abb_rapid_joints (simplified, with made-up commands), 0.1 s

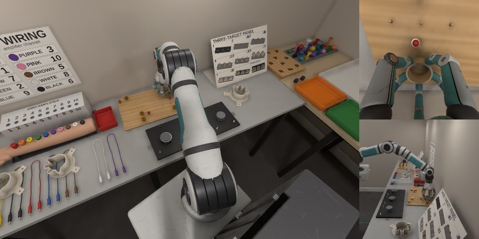R joints 23 63 60 0 57 -47, 702 -270 33, 0 0 -100, 91 41 0, 52, tips 0 -34 147, 32 -10 146, 21 28 146, -20 28 147, -32 -10 146. Torso joints 679. Base. Head -37 54. Camera 2 141 816, 47 -36 -81, -60 -80 0
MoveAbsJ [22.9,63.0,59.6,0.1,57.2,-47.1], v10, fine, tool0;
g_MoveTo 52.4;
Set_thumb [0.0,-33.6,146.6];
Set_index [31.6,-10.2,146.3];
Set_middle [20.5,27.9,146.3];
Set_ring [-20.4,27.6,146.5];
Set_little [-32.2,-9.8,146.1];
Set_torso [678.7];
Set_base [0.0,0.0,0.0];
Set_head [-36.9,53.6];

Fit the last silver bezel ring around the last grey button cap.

MoveAbsJ [22.8,61.7,60.0,0.1,58.1,-47.1], v60, fine, tool0;
g_MoveTo 37.4;
Set_thumb [0.0,-16.6,139.6];
Set_index [9.7,-3.2,136.4];
Set_middle [6.5,8.9,136.3];
Set_ring [-5.6,8.2,135.9];
Set_little [-10.2,-3.8,136.1];
Set_base [0.0,-0.1,0.0];
Set_head [-36.7,53.5];
